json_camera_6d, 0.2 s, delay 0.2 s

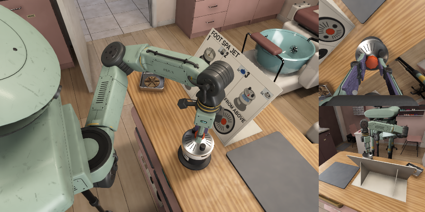R 136 92 707, 0 65 76, -32 72 -61, 32. Base. Camera 752, 0 -65 -76
{"arm": {"position": [0.136, 0.092, 0.707], "rotation": [0.947, 0.246, -0.206, -0.321, 0.722, -0.614], "gripper": 0.032}, "base": [0.000, 0.000, 0.000]}

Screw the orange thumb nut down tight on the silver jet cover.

{"arm": {"position": [0.135, 0.092, 0.706], "rotation": [0.231, 0.742, -0.630, -0.973, 0.174, -0.151], "gripper": 0.023}, "base": [0.000, 0.000, 0.000]}
